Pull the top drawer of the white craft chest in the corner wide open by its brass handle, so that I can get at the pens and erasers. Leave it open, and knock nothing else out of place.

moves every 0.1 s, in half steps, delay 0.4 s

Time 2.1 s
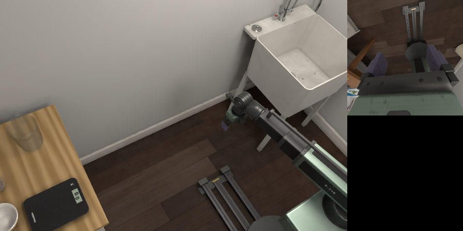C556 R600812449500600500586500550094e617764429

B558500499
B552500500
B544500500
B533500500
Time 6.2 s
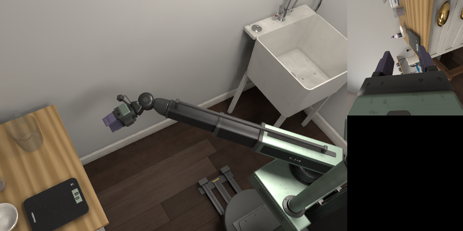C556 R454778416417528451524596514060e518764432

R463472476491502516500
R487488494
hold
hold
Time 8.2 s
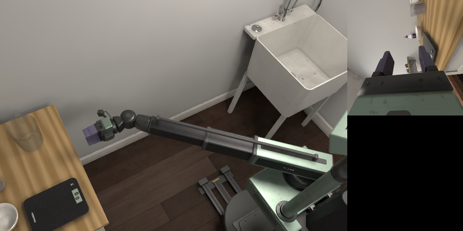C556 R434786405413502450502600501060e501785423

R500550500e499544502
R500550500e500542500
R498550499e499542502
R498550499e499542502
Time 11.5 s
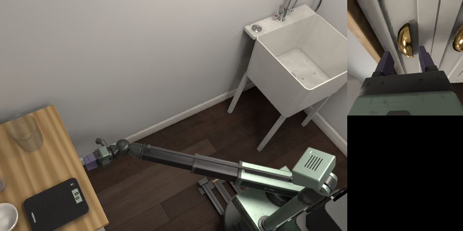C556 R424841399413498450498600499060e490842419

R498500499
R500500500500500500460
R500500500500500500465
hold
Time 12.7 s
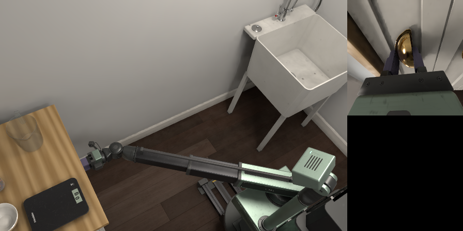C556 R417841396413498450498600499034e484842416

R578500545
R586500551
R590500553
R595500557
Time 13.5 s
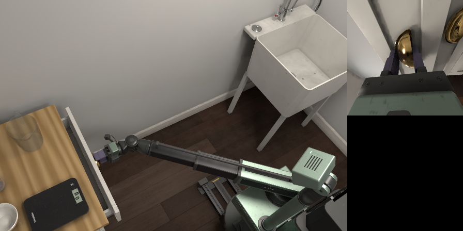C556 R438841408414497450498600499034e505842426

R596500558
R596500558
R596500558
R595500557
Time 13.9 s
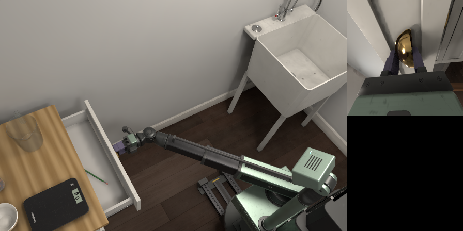C556 R463841422414497450498600499034e531842439

R596500558
R596500558
R595500557
R586500551
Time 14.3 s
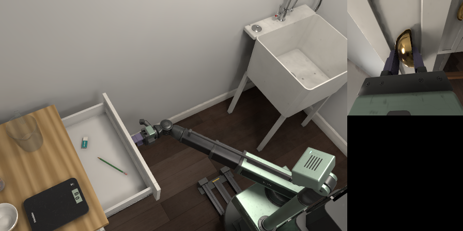C556 R481841433414497449498600499034e546842446

R575500546
R556500535
R540500523
R524500514
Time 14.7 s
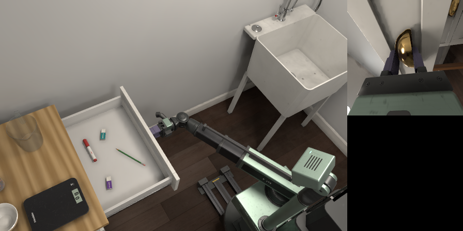C556 R503841445414497449498600499034e565842456

R514500508
R507500505
hold
hold
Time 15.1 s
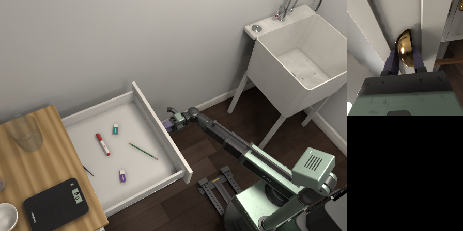C556 R516841453414497449498600499034e577842462

R505500503
R507500505
R510500507
R510500507
R510500507
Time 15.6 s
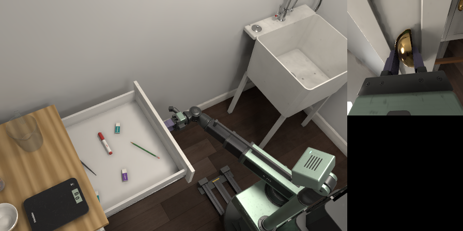C556 R518841454414497449498600499034e579842462

R510500507
R510500507
R508500506
R513500506
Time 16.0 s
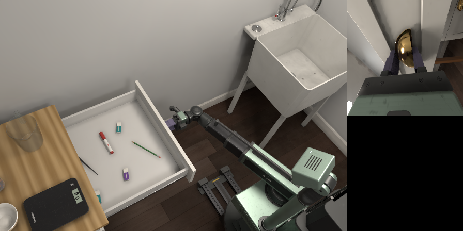C556 R520841455414497449498600499034e580842463

R501500498500502500500
hold
R502500501
hold
hold
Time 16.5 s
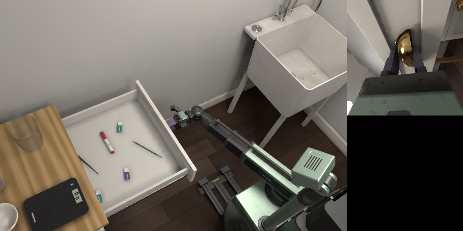C556 R520841455414497449498600499034e581842463

hold
R500498500500500500500
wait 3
R500498500500500500540
R500498500500500500540
R500498500500500500540
R500500500500500500540
R500502500500500500540
R501502498500500500528
hold
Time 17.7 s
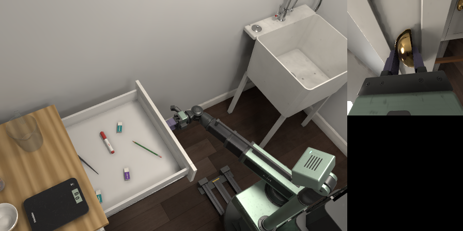C556 R520840455414497449498600499045e581842463

R500500500
R507500505
R524500514500502500500
R543502526
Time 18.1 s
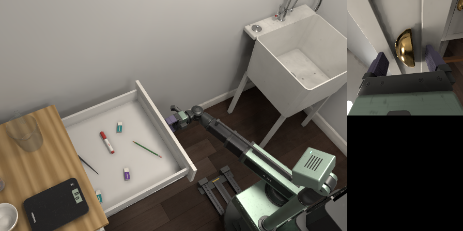C556 R520840455414497449498600499094e581842463

R561502535
R566500539
R558500536
R543500526
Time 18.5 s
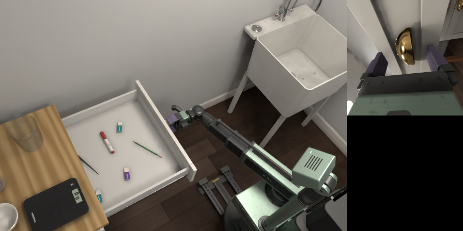C556 R523840457414497449498600499094e583842464

R521500512
hold
hold
hold
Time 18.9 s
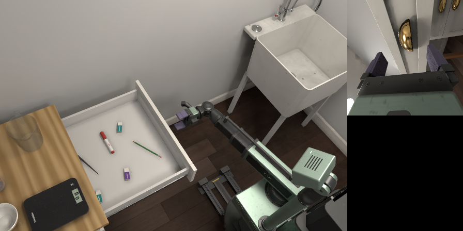C556 R536840464414497450498600499094e594842470

hold
hold
hold
hold
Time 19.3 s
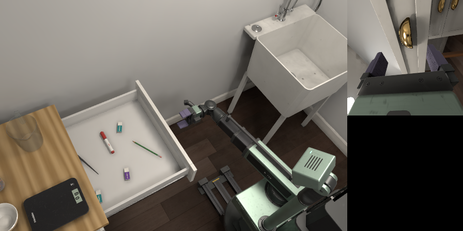C556 R539840466414497450498600499094e597842471

hold
hold
hold
hold
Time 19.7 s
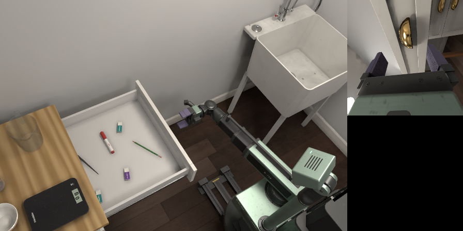C556 R539840466414497450498600499094e597842471

hold
hold
hold
hold
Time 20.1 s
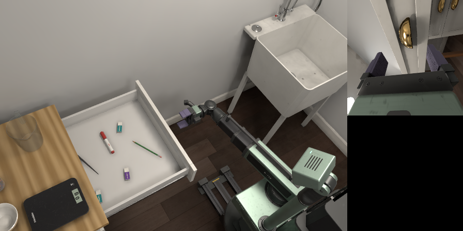C556 R539840466414497450498600499094e597842471

done
